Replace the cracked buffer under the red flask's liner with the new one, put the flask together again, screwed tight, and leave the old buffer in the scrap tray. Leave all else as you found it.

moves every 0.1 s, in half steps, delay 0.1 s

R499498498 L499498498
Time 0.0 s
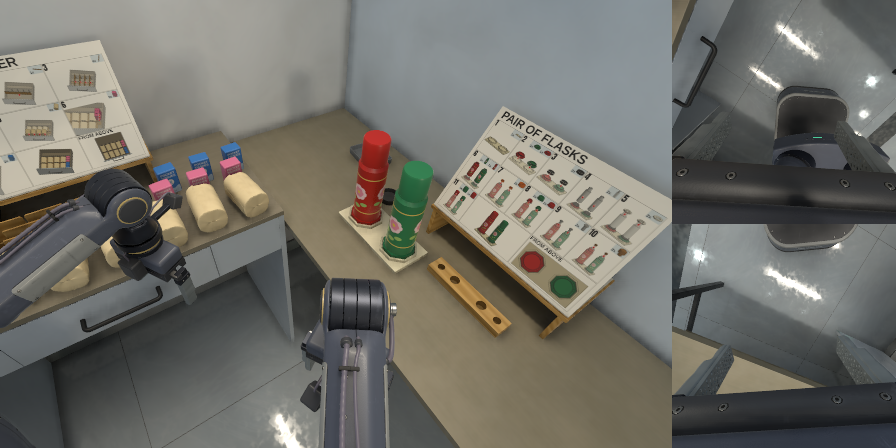C547 R508655303500600500410500543110e507616227 L424654345500600500590500457110e375616287

R499496498 L499496498
R499490498e500492500 L499490498e500492500
R499482498e500482500 L499482498e500480500
R499472498e500470500 L499472498e500470500
R499464498e500462500 L499462498e500462500
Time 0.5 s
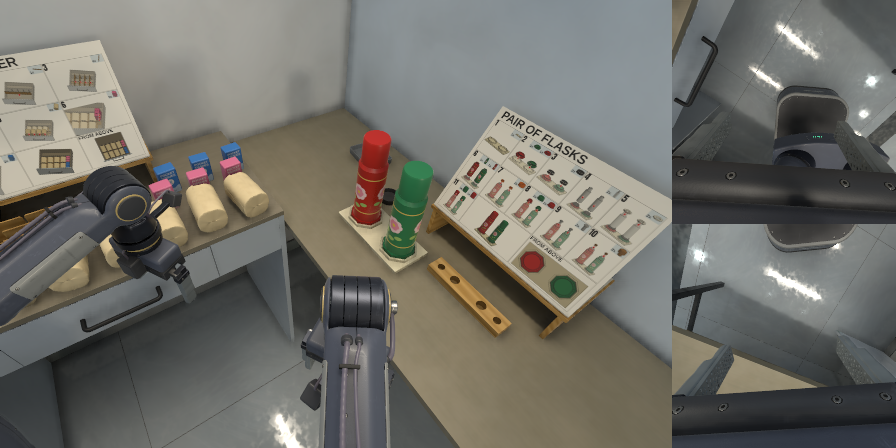C547 R508653303500600500410500543110e507614227 L424653345500600500590500457110e375615287

R499454498e500458500 L499454498e501458502
R499446498e501456502 L499446498e503456501
R499442498e499456504 L499444498e503456503
R499450498e499456503 L499450498e503456501
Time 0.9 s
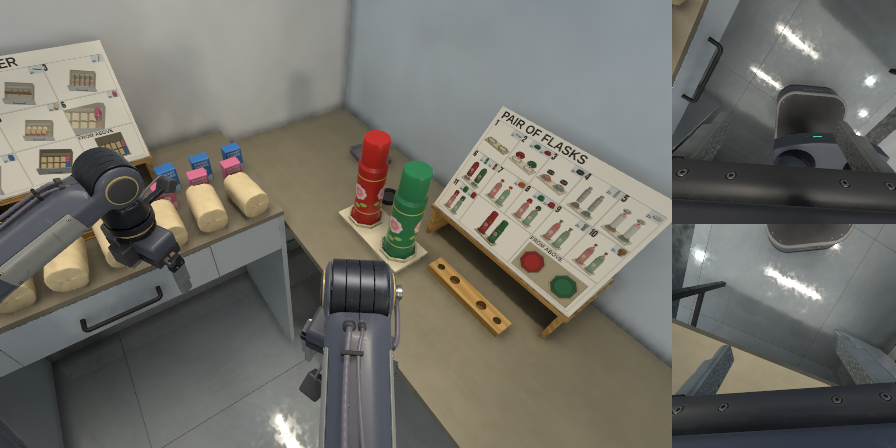C547 R508644303500600500410500543110e507606227 L424644345500600500590500457110e375606288

R499454498e501456502 L497454499e501456502
R499454498e501456502 L499452498e500456500
R499456498e500456500 L499456498e500456500
R499456498e500456500 L499456498e500456500
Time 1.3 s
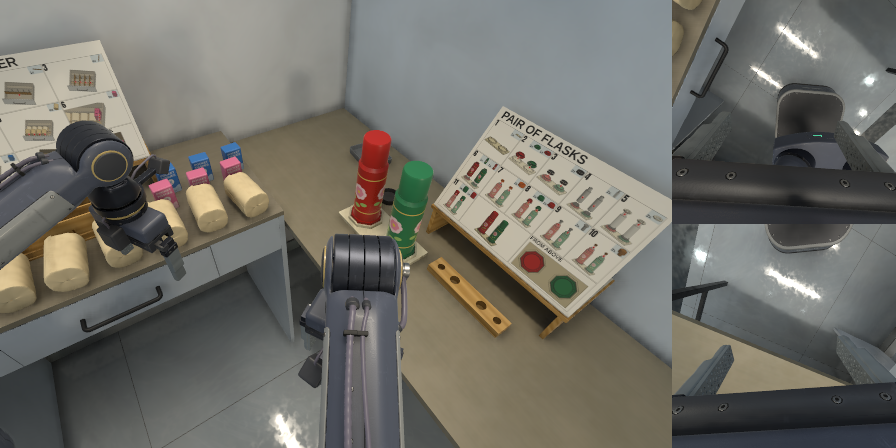C547 R509635303500600500410500543110e507597228 L424634345500600500590500457110e375597288

R499458498e500456500 L499458498e500456500
R499454498e500456500 L499454498e500456500
R499456498e500456500 L499456498e500456500
R499452498e500456500 L499452498e501456502
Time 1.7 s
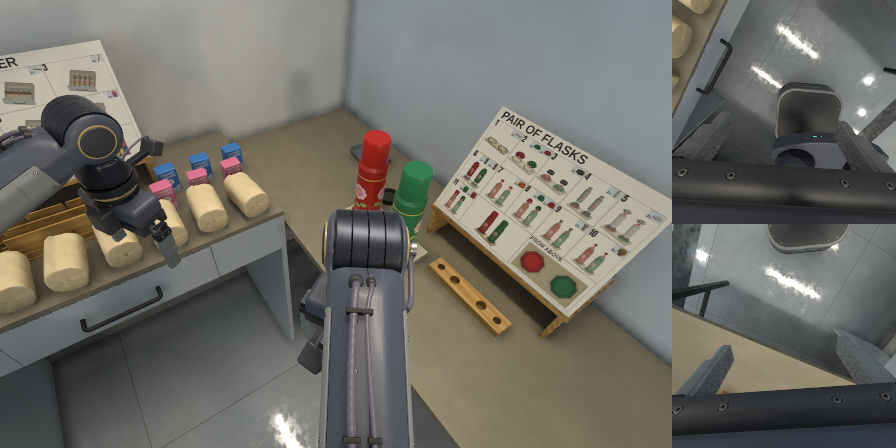C547 R509626303500600500410500543110e507588228 L424625345500600500590500457110e375588288

R499456498e500456500 L499456498e500456500
R499452496e500456500 L499452498e500454500
R499452496e500456500 L499452498e500454500
R499454498e500456500 L499454496e500456500
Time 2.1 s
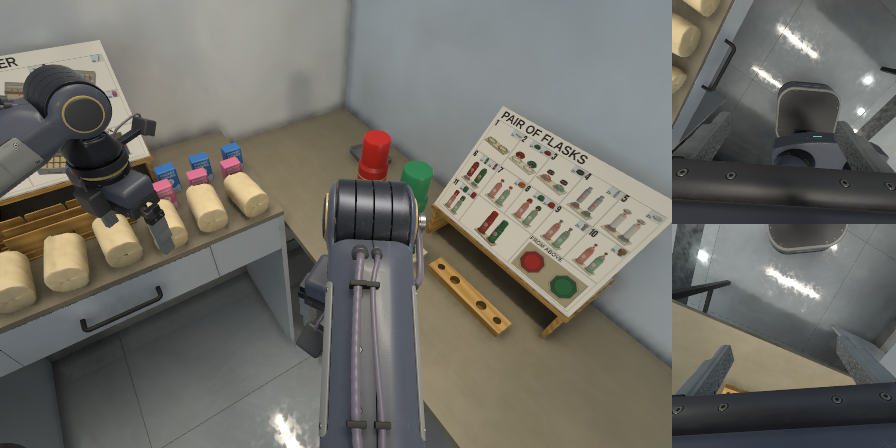C547 R509617303500600500410500543110e507579228 L424616345500600500590500457110e375579288

R499456498e501456502 L499456498e500456500
R499456498e501456502 L499456498e500456500
R499454498e500454500 L499454498e501454502
R499452498e500454500 L499452496e500454500
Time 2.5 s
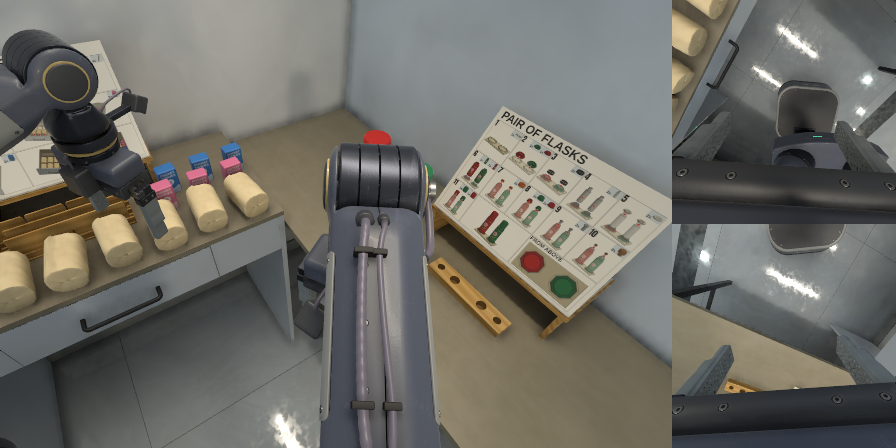C547 R509607303500600500410500543110e507570228 L424607345500600500590500457110e375570288

R499456498e500456500 L499456498e500456500
R499456498e500456500 L499456498e500456500
R499456498e500456500 L499454498e501456502
R499452496e500456500 L499452498e501456502
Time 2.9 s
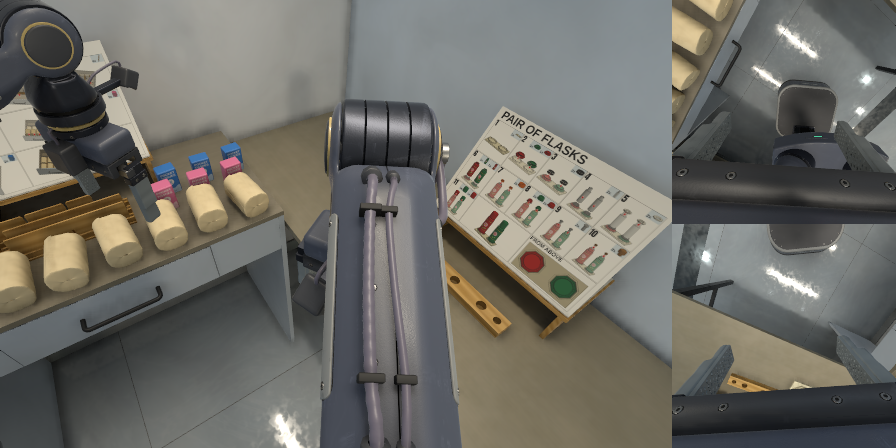C547 R509598303500600500410500543110e507561228 L424598345500600500590500457110e375561288

R499454496e500456500 L499454498e502456499
R499458498e500456500 L499460498e500456500
R499466498e501456497 L499466496e497454499
R499476498e501466497 L499476496e497466499
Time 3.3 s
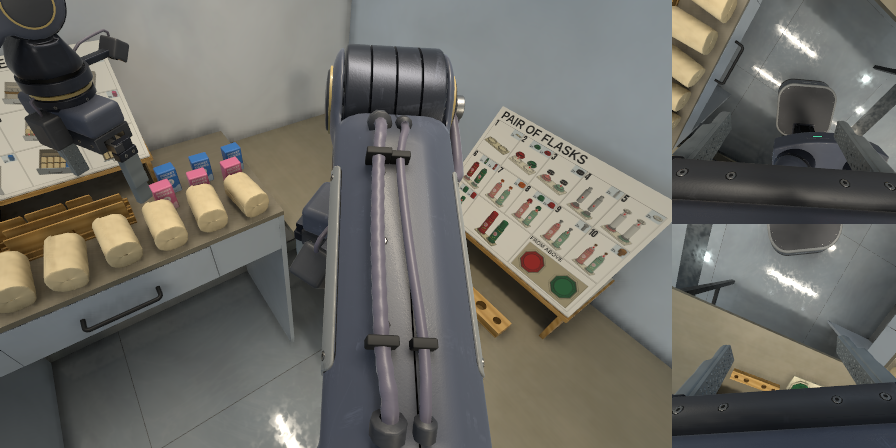C547 R509589303500600500410500543110e507552227 L424588345500600500590500457110e375552288

R499486498e500480500 L499484496e500480500
R499494498
hold
hold
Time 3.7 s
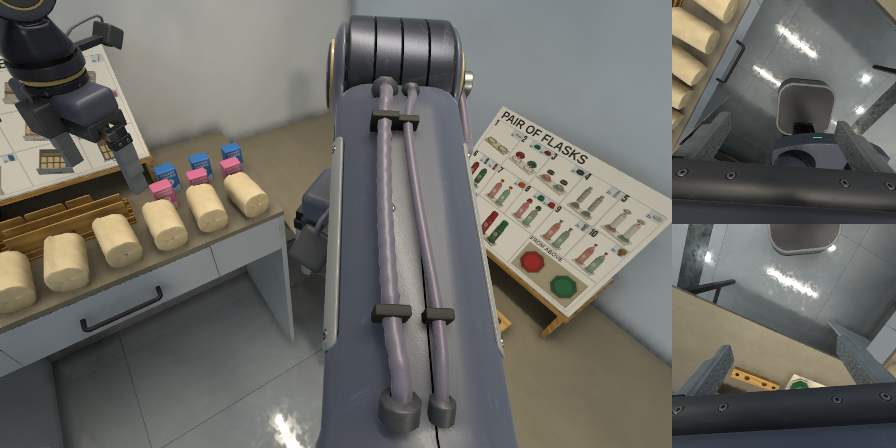C547 R509586303500600500410500543110e507547227 L424585345500600500590500457110e375547287

hold
B501500500
B506499501
B514498503
B523497505
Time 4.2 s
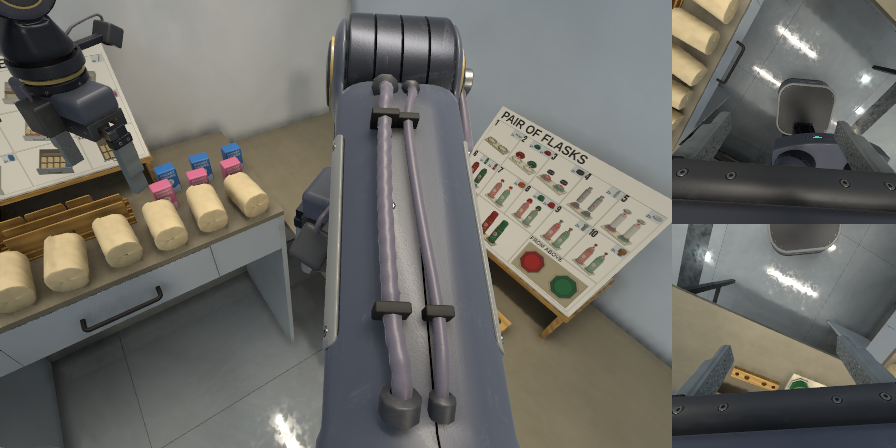C547 R509586304500600500409500543110e508547228 L424585345500600500590500457110e375547288

B532496507
B539495508
B547494510
B552494511
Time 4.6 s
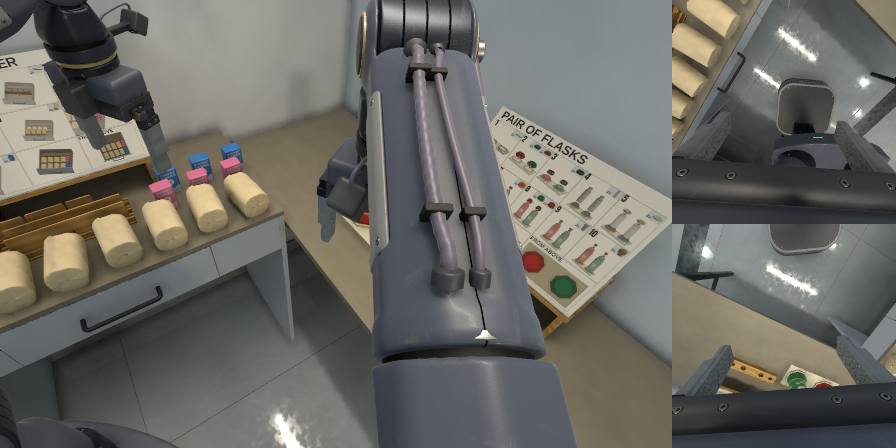C547 R515586318500600500409500541110e514547240 L430585357500600500591500459110e381547297

B559493512
B565493513
B569492514
B573492516
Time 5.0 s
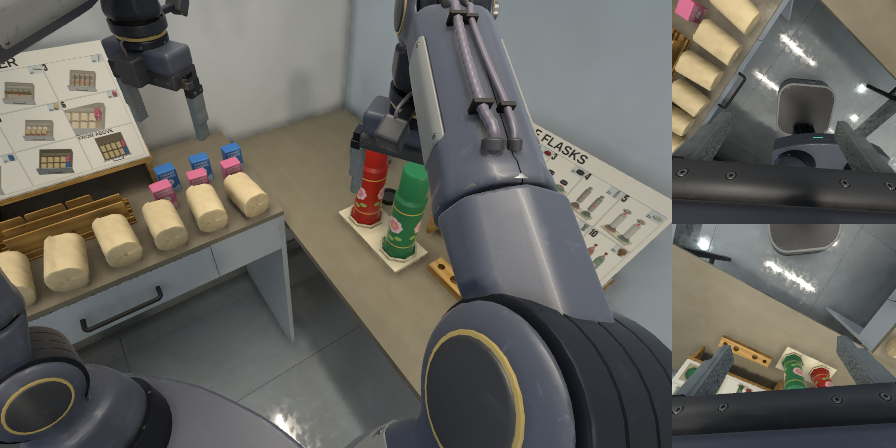C547 R525586341500600500407500537110e526547262 L438585378500600500593500462110e391547315

B573491516
B575491516
B574491515
B574492515
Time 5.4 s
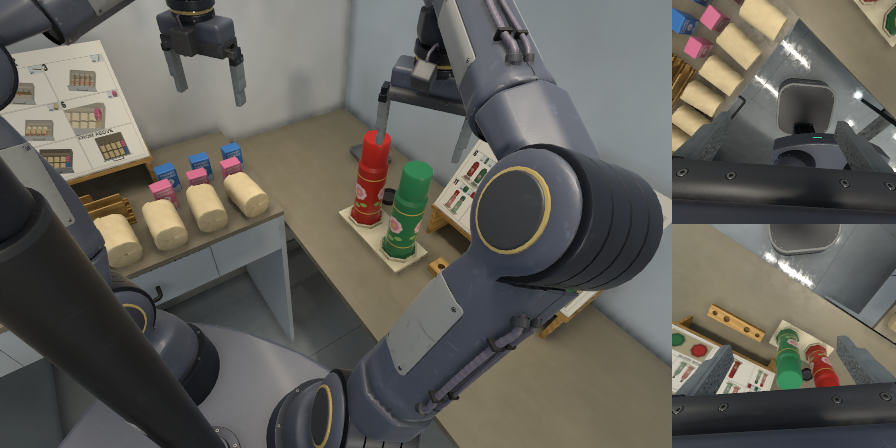C547 R536586372500600500406500533110e540547292 L447585404500600500594500467110e403547339

B573492515
B569492515
B563492513
B560493512
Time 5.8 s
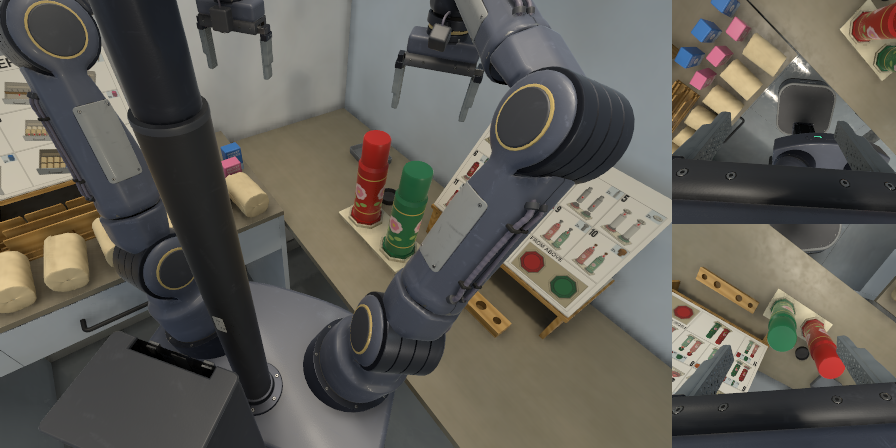C547 R544586401500600499404500529110e552547322 L455585430500600500596500471110e413547363

R499498496 B553494511
B547494510
B539495508
B531496507
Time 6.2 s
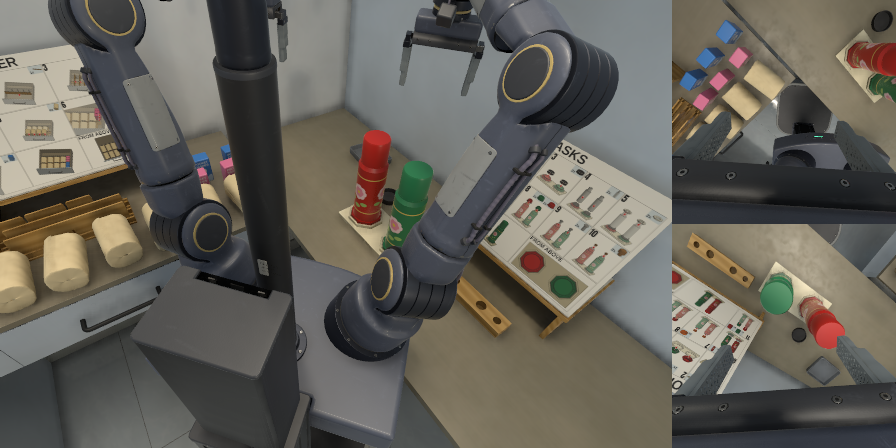C547 R550586422500600500404500526110e561547345 L460585449500600500596500473110e420547382

B522498505
B514498503
hold
hold
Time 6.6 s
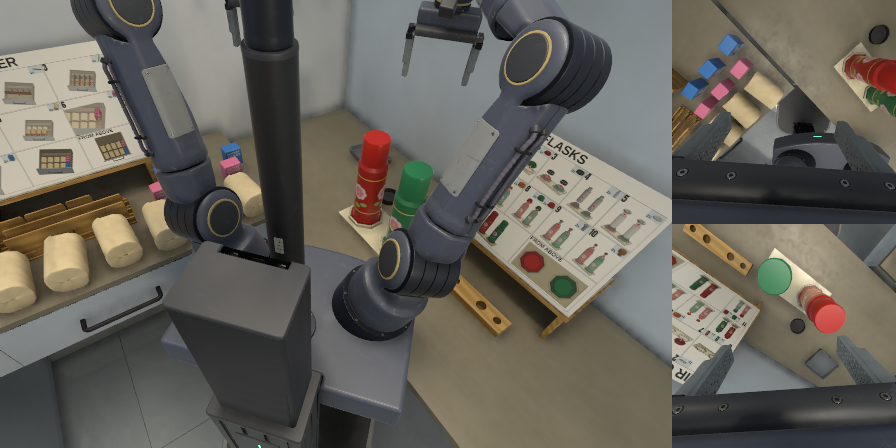C547 R552586431500600500403500525110e565547355 L462585456500600500597500475110e423547390

hold
hold
hold
hold
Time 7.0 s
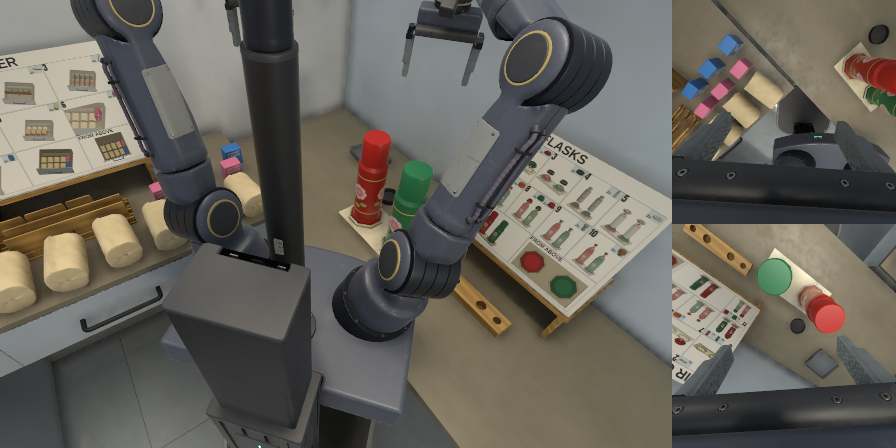C547 R552586430500600500403500525110e565547355 L462585456500600500597500475110e424547390

hold
R501502497500504500500 L503500497
R507514502500524500500 L515512495504506499500
R515530506500548500500 L533528493508514497500
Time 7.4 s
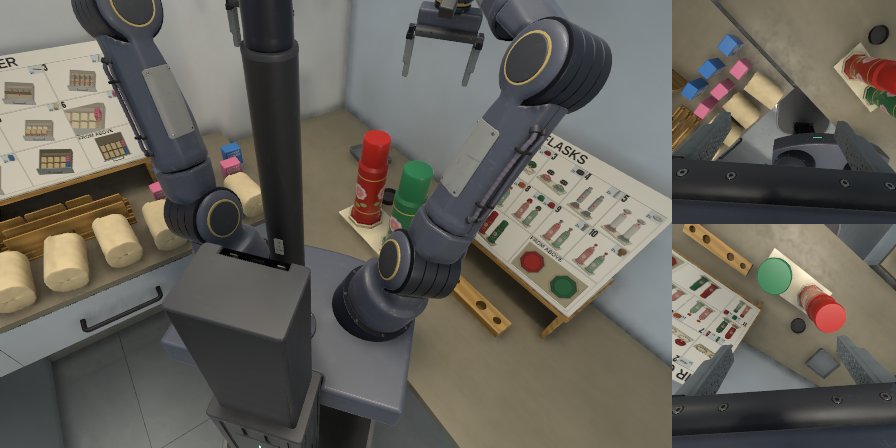C547 R553587431500600500404500528110e565547356 L462586456500600500597500474110e424547390

R523546507500576500500 L556544489511522496500
R530556507502594499490 L574554487513528495490
R533560504502602499500 L581558485514532493500
R534558501502604499500 L585558484516534490500
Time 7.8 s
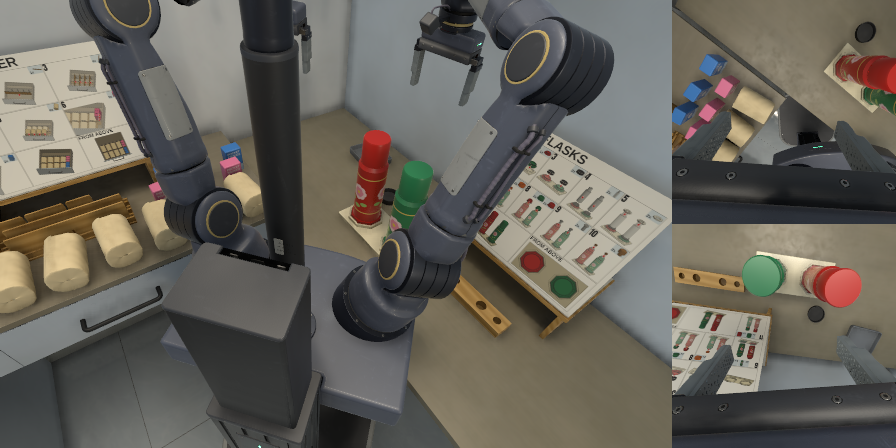C547 R558597433500600500432500574110e565547355 L474595454503600507591500459110e424547389

R533554497500604500500 L584556480516534490500
R532550493500598500500 L581550479516532490500
R525540492502580499500 L581546479513532489500
R518528492502558499500 L583542476513534487500
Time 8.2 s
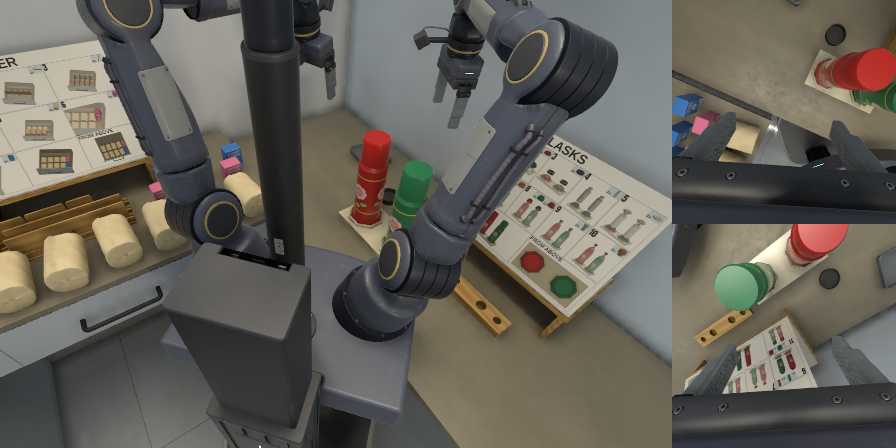C547 R564608432500600499497501600100e566547354 L491607451512598516579501439100e425546389

R509512495500530500500 L578534474513532487500
L576526470512532485500
L578524467512534485500
R497498499502500499500 L576526468510532486500
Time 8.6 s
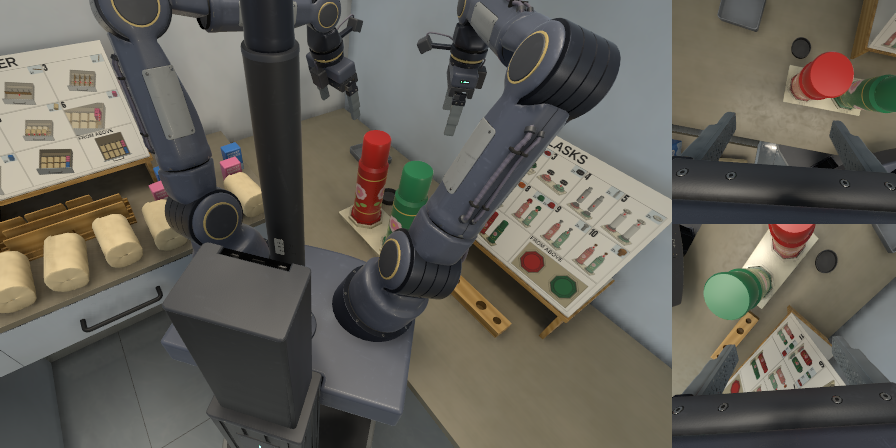C547 R566611432500600500517500599100e566547353 L508614446525595520563500422100e428546391

L575540472508528487500
L569550481506524487500
L548548492504514492500
L527538499501506497500
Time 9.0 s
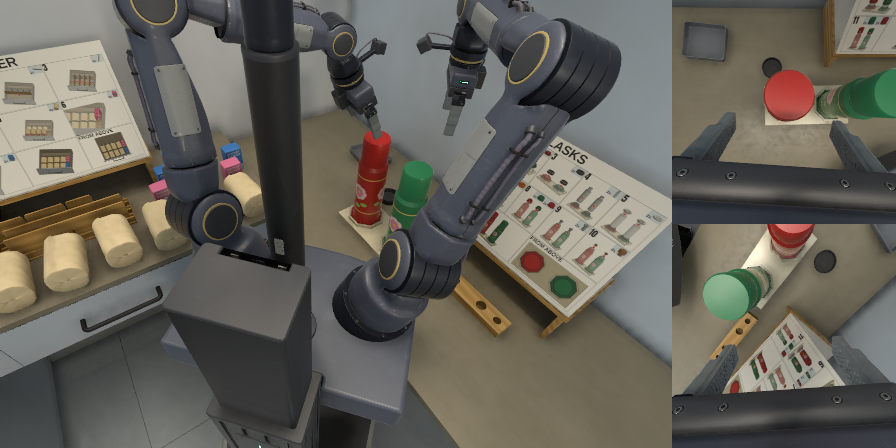C547 R566611432500600500517500599100e566547353 L523622441537591519547500412100e433547396

L511520501
R499498496
hold
L497498499
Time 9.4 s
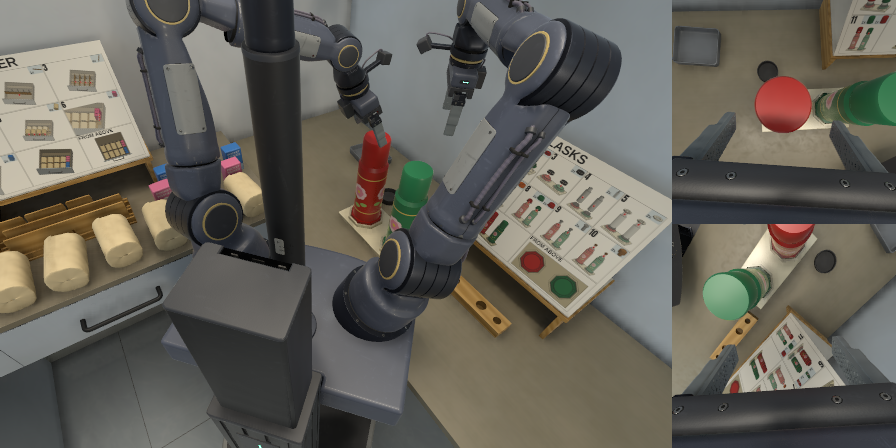C547 R566610432500600500517500599100e566547353 L525626442537591519546500411100e436548399

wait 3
R497498497
hold
L497498497
hold
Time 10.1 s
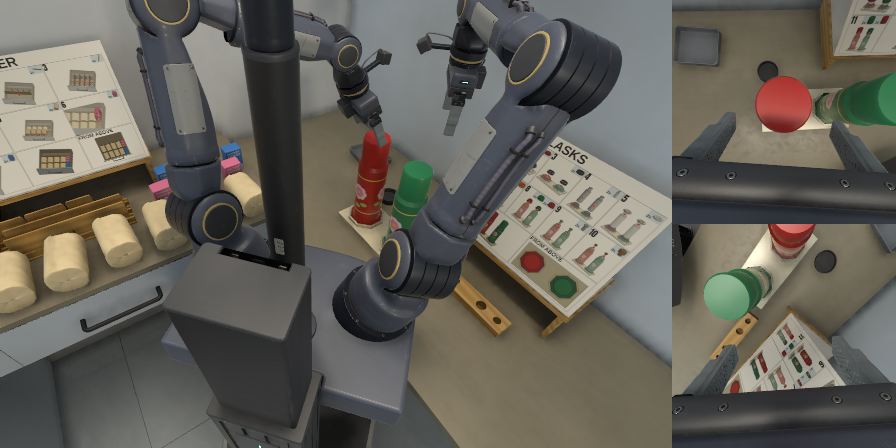C547 R566610432500600500517500599100e566547353 L525626442537591519546500411100e436548399

hold
L505514502501500497500
L513530506
R499498498 L518544511
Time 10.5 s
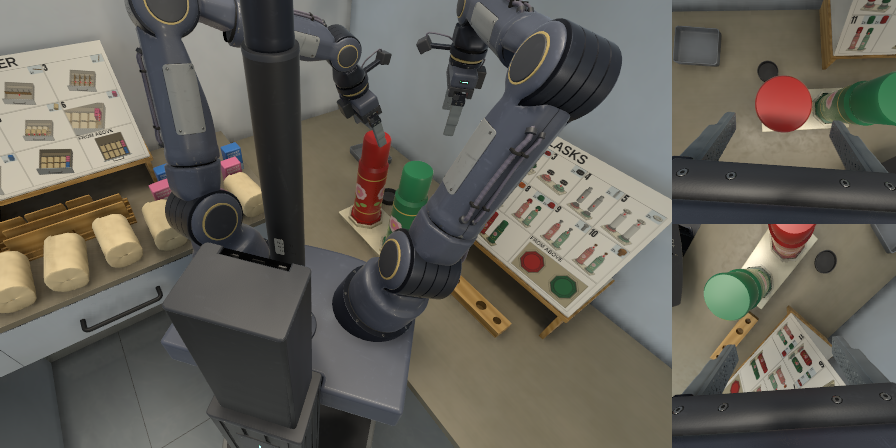C547 R566610432500600500517500599100e566547353 L525627442538591519546500411100e436548399

L520546510
L520546508
L517542507500500500460
L512534504500500500460
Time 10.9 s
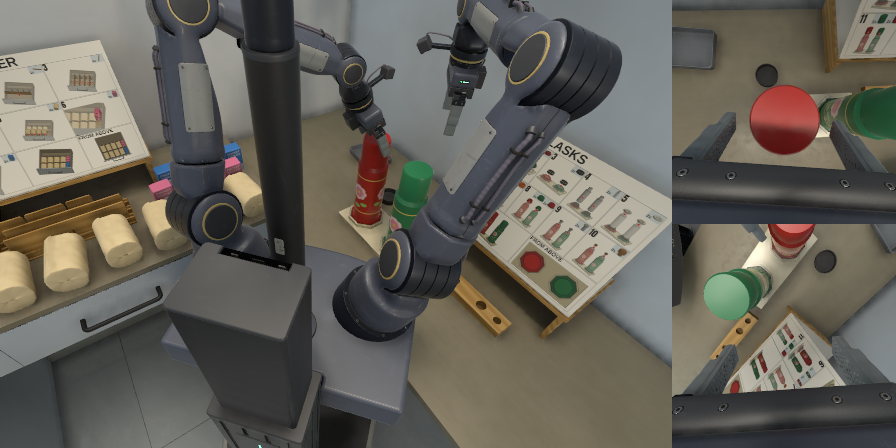C547 R566610432500600500517500599100e566547353 L529636444538591519546500411100e442550404

L508522504502500499460
L503512501
L501502497500500500470
hold
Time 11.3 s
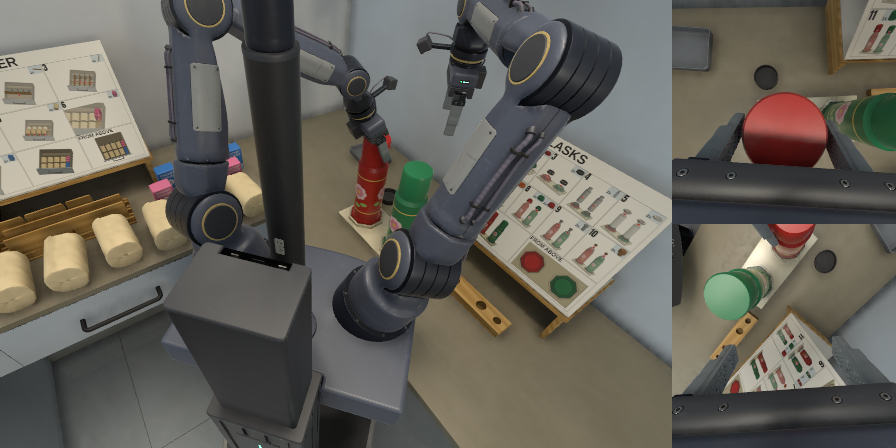C547 R566610432500600500517500599100e566547353 L532642445538590520546500411074e446552407

L499498498
hold
hold
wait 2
L497476499
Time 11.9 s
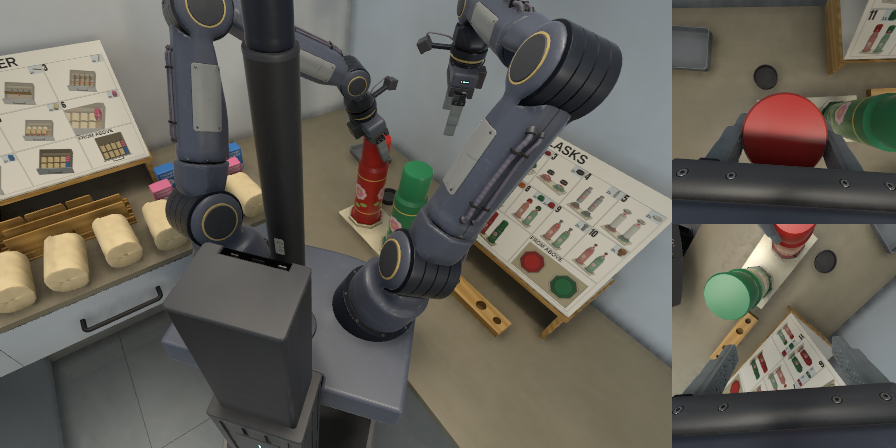C547 R566610432500600500517500599100e566547353 L532642445538591520546500411069e446552407

R497498499498500501500 L497450499
L497428497
L497420499
L492428507500504500500
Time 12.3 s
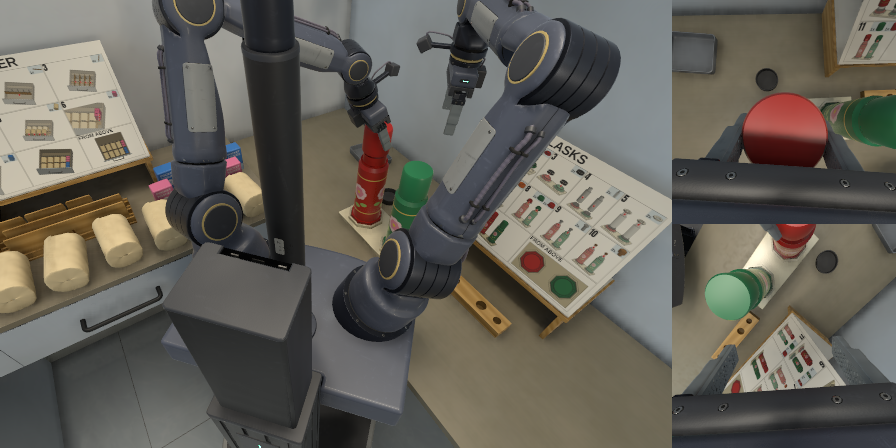C547 R566610432500600499517501599100e566547353 L532632445538591520546500411069e443550405

L483448518500508500500
L465484539500514500500
R494500500 L450516559500518500500
R475508507 L442540571500522500500
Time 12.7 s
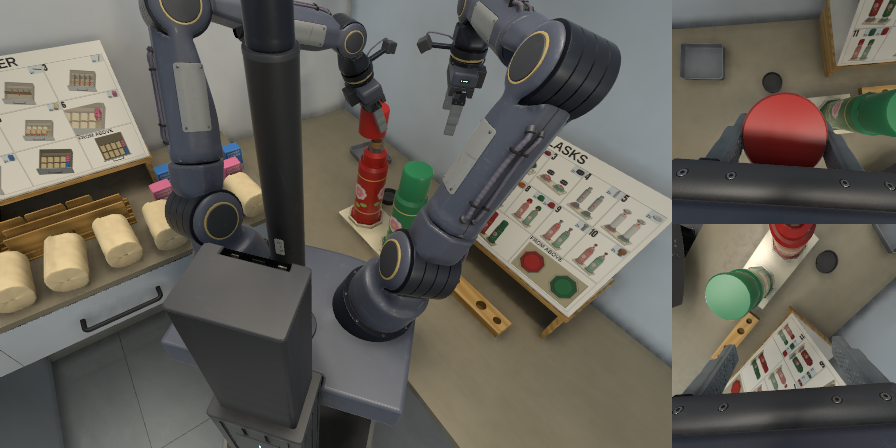C547 R566610432500600499517501599100e566547353 L527624451539591517539500408069e439550404

R450516515 L441554569500522500500
R426528523 L442562566500522500500
R409536531 L443564562502524499500
R402542534 L445570557502524499500
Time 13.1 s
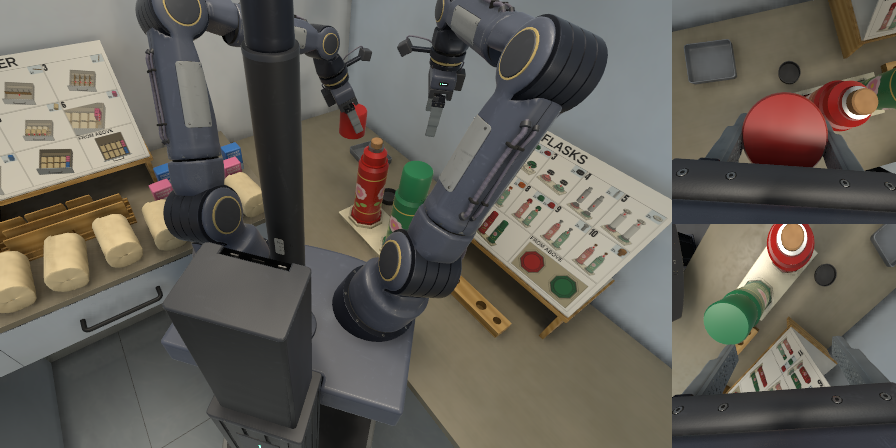C547 R555615436500600499517501599100e564547357 L515635465541591510524500403069e433555412

R400548534 L448576552502526499500
R409554531 L451582542500526500500
R420560525503502501500 L453588535500528500500
R446554516 L457594523500528500500
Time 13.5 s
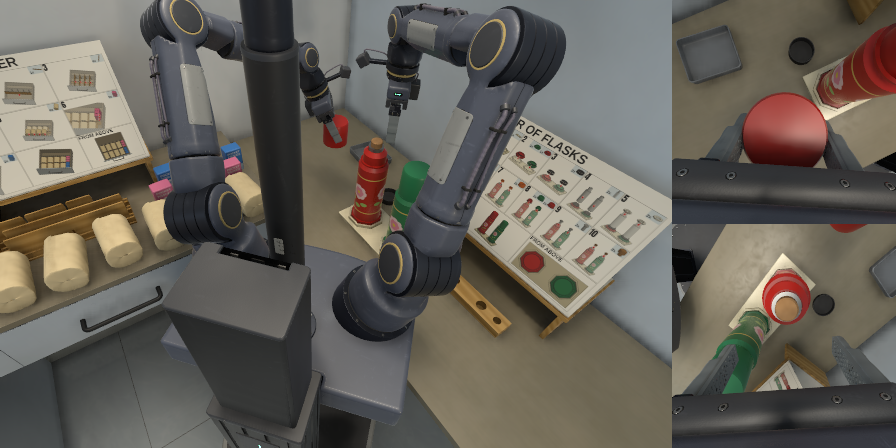C547 R536625443500600499517501599100e558548368 L505652475543590502506500400069e429564424

R471544508 L461600515502530499500
R490524501 L467602507502528499500
L472600505503524501500
L477602501501518502500
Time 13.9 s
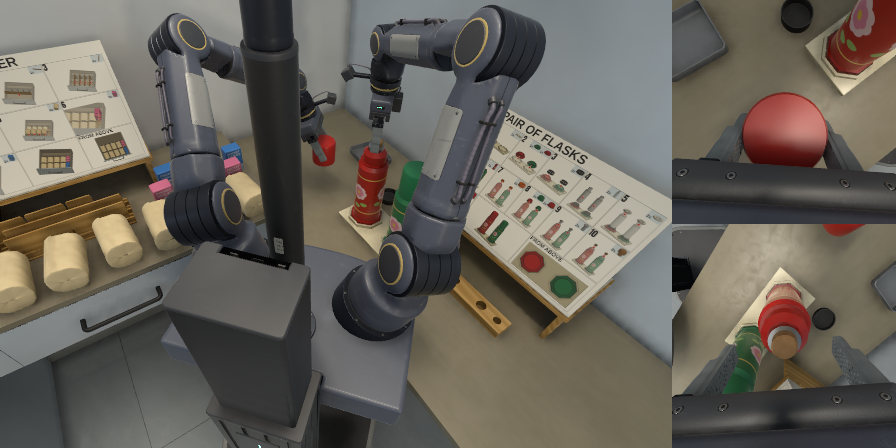C547 R530633444500600500518500598100e555549374 L497672479543590494485500401069e424577434

L484596501501514502500
L490574501
L496550499
L499522498502500499500
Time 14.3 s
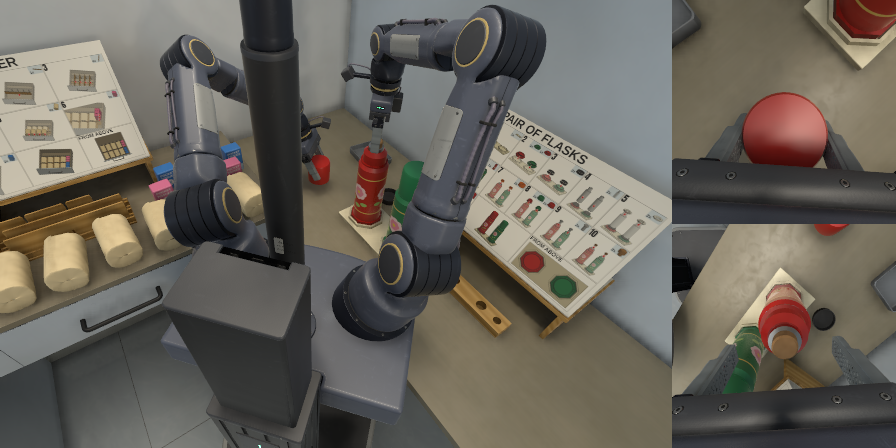C547 R530633444500600500518500598100e555549374 L494690480541591491477500403069e424589441

hold
L499498498
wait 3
R501500497 L501498497
L504498499
hold
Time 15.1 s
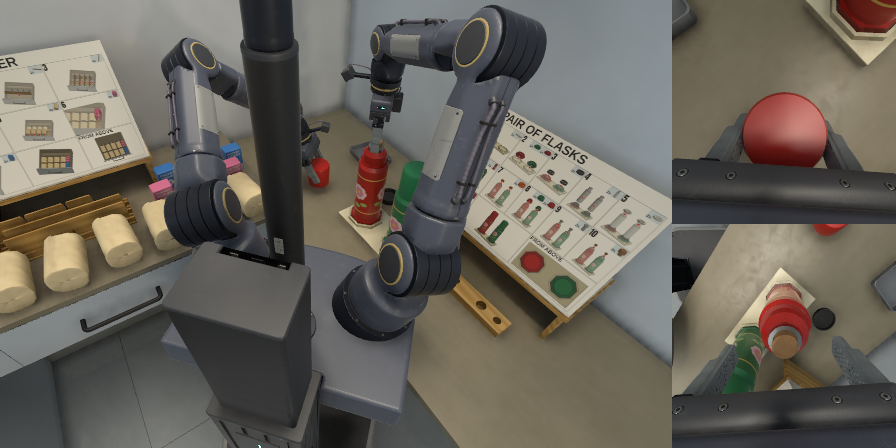C547 R530633444500600500518500598100e555549374 L494692480542591491477501403069e424591442

R501498497 L501498497
hold
hold
R501520497 L499510498498502501500
R502542499 L499524498
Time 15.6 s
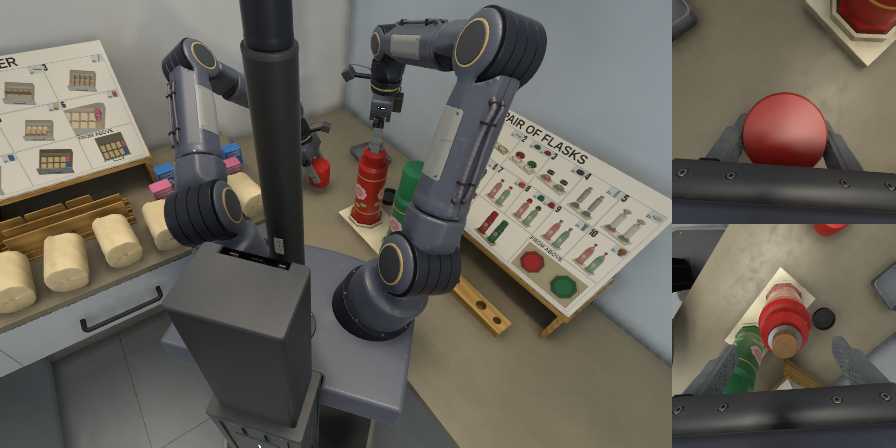C547 R530633444500600500518500598100e555549374 L494692479542591491477501403069e424591442

R502562499 L499530498498500501500
R502566499500500500500 L501526497500500500530
R501566497 L501520497500500500500
R501556497500500500466 L501516497
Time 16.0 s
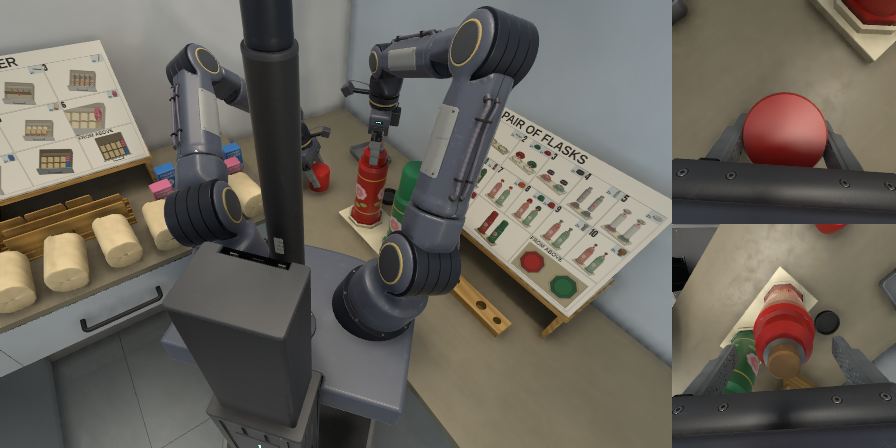C547 R530644445500600500518500598100e554551378 L494698479541591490476500403069e425595444

R499542498
R499530498
R501514497
hold
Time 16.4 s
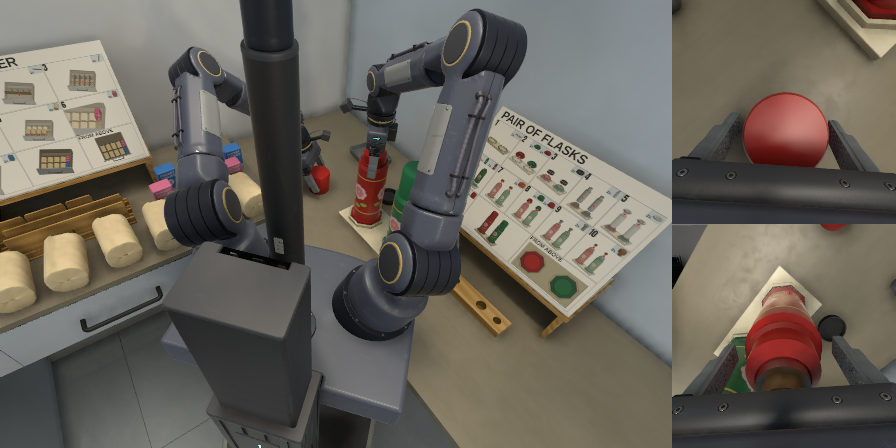C547 R530654445500600500518500598100e553553382 L494700479541591489476499403098e425597445

hold
hold
hold
hold
R499500498500492500500 L490478501
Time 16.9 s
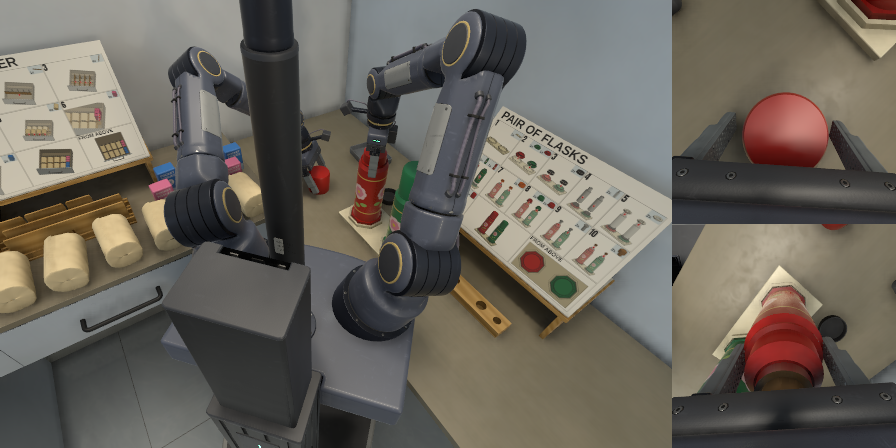C547 R530654445500600500518500598078e553553382 L494700479541591489476499403099e425597445

R499504498500480500500 L480456503
R499504496500450500500 L472436505
R499504498500418500500 L468430505
R499504498500396500500 L472438505
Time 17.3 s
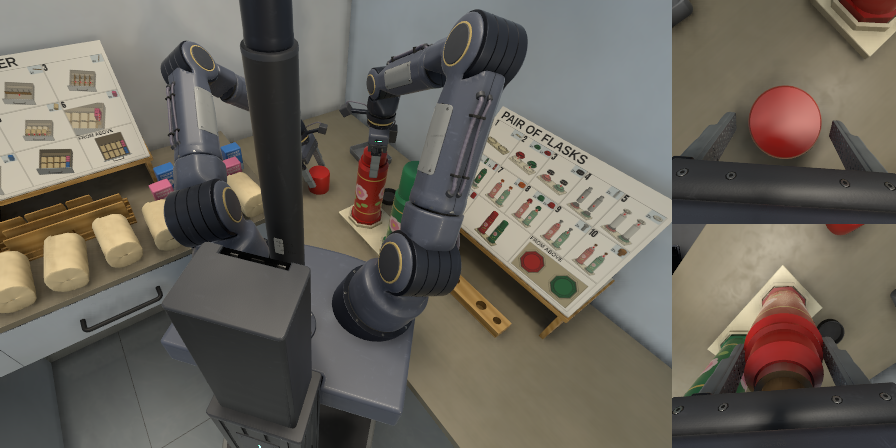C547 R530654445500600500504500600078e554554383 L491693480541591490476500403099e422592442

R501504497500400500500e531514511 L480454503
R501504497500434500500 L490476501
hold
hold
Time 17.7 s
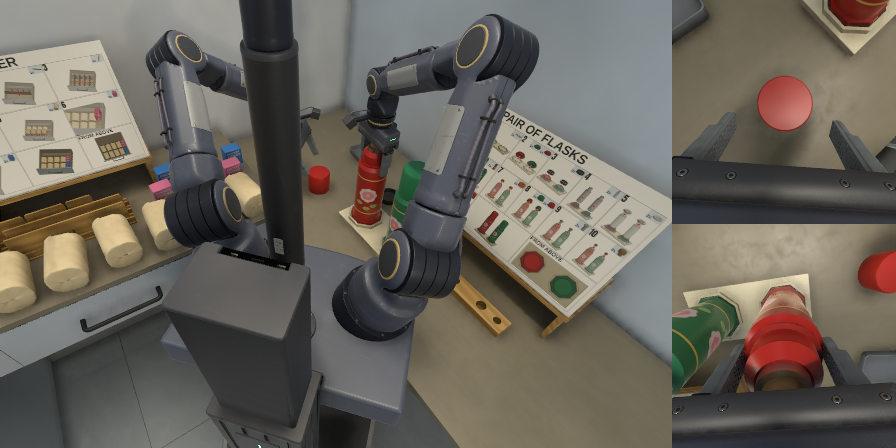C547 R530654445500600500445500583078e559555384 L486683481541591490477500403099e419586438

hold
R499504496500452500500
R499502496500406500500
R501502497500380500500
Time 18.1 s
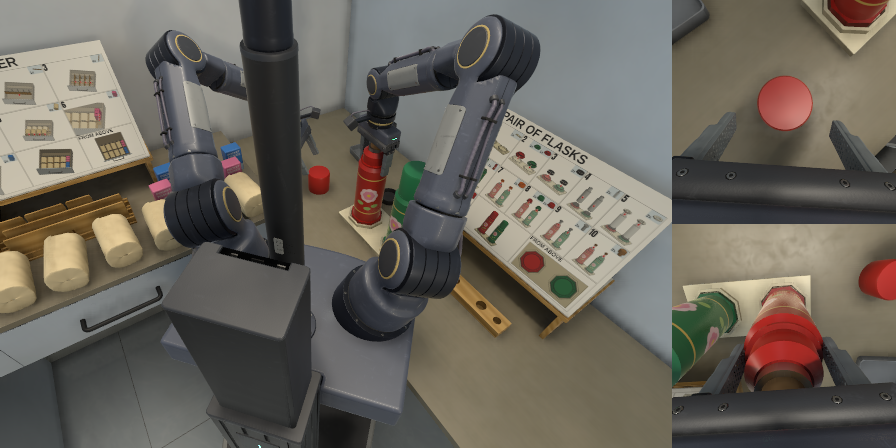C547 R530654445500600500436500577078e560556384 L486683481541590490476499403099e419586438

R501502497500382500500
R501502496500380500500
R501502496500380500500
R501502497500380500500e532522512
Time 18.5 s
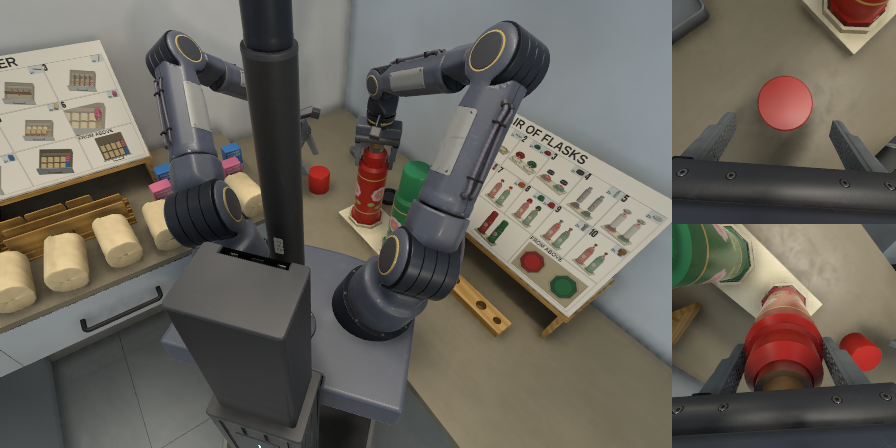C547 R530654445500600500400500504078e565558385 L486683481541590489476499403099e419586438

R501500497500378500500
R501500497500380500500
R501500497500382500500
R501500497500382500500
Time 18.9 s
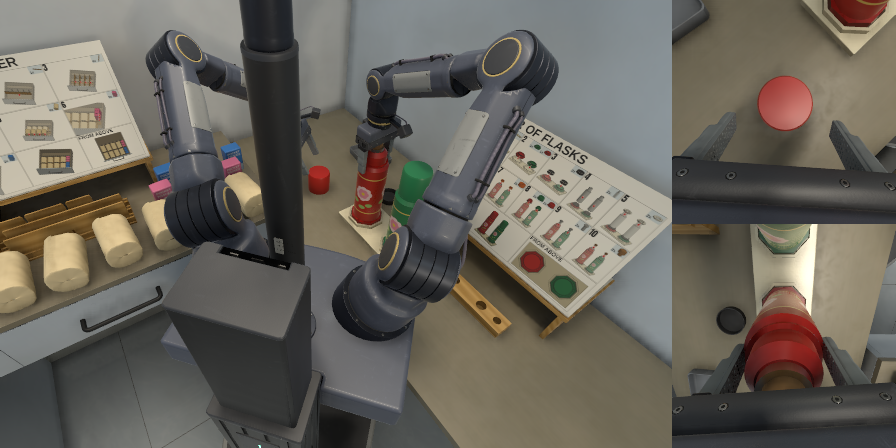C547 R530654445500600500430500428078e571562386 L486683481541590489476499403099e419586438

R501500497500380500500
R501500497500380500500e530528513
R501498497500380500500
R501498497500380500500
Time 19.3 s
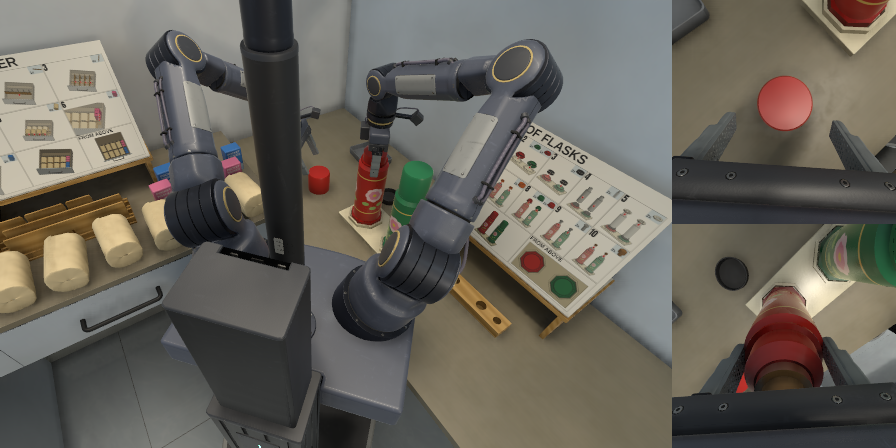C547 R530654445500600500506500400078e576566388 L486683481541590489476499403099e419586438

R501498497500380500500
R501498497500384500500
R501498497500386500500e524530515
R501498497500410500500
